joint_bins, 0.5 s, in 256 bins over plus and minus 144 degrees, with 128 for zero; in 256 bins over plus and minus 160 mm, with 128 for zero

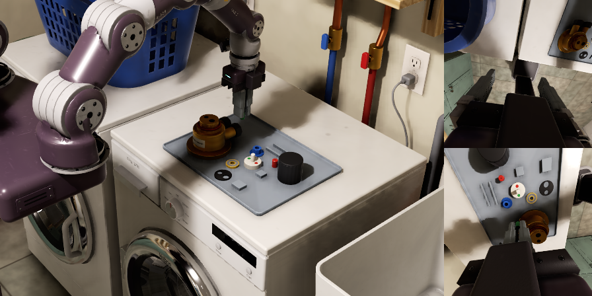R joints -8 46 15 71 0 48 98, 549 -123 128, -1 0 -100, -100 1 1, 10. L joints -1 6 15 104 0 54 1, 410 184 292, 0 0 -100, 0 -100 0, 94. Torso joints 779. Base. Camera -493 -1236 1031, 55 62 -55, 76 -65 2

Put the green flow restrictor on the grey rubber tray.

134 141 126 117 128 128 122 19 128 128 128 128 128 128 128 255 128 128 128 128
